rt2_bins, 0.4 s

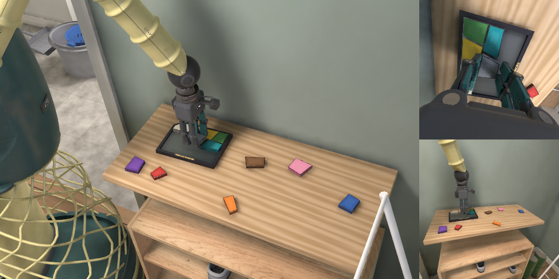R 615 -4 49, 0 0 -100, -41 -91 0, 40. Base. Camera 840 -1040 1076, -12 70 -71, 99 8 -10

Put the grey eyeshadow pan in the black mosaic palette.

0 128 128 125 128 128 132 173 128 128 128
